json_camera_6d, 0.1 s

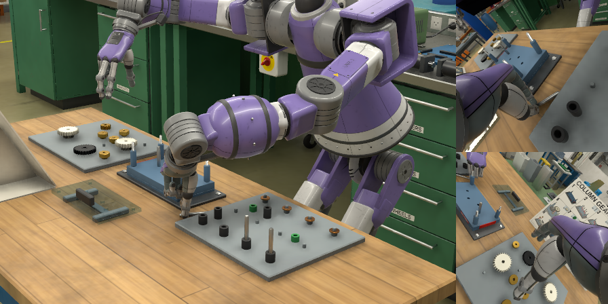R -269 -157 1874, -1 94 35, -43 31 -85, 96, tips 15 -12 123, 24 105 124, 6 106 125, -10 40 66. L -89 118 1553, -2 94 34, 23 34 -91, 0, tips 15 -39 124, 17 -54 125, 7 -44 67, -10 -41 59. Base. Camera 662, 1 -94 -34
{"right": {"position": [-0.269, -0.157, 1.874], "rotation": [0.901, 0.160, -0.404, -0.434, 0.307, -0.847], "gripper": 0.096, "thumb": [0.015, -0.012, 0.123], "index": [0.024, 0.105, 0.124], "middle": [0.006, 0.106, 0.125], "ring": [-0.010, 0.040, 0.066]}, "left": {"position": [-0.089, 0.118, 1.553], "rotation": [0.974, -0.064, 0.218, 0.226, 0.337, -0.914], "gripper": 0.000, "thumb": [0.015, -0.039, 0.124], "index": [0.017, -0.054, 0.125], "middle": [0.007, -0.044, 0.067], "ring": [-0.010, -0.041, 0.059]}, "base": [0.000, 0.000, 0.000]}

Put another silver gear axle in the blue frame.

{"right": {"position": [-0.269, -0.157, 1.874], "rotation": [0.901, 0.160, -0.404, -0.434, 0.307, -0.847], "gripper": 0.096, "thumb": [0.015, -0.012, 0.123], "index": [0.023, 0.106, 0.124], "middle": [0.006, 0.106, 0.125], "ring": [-0.010, 0.040, 0.066]}, "left": {"position": [-0.092, 0.119, 1.553], "rotation": [0.974, -0.064, 0.218, 0.226, 0.338, -0.914], "gripper": 0.000, "thumb": [0.015, -0.044, 0.123], "index": [0.017, -0.050, 0.124], "middle": [0.007, -0.044, 0.067], "ring": [-0.010, -0.041, 0.059]}, "base": [0.000, 0.000, 0.000]}
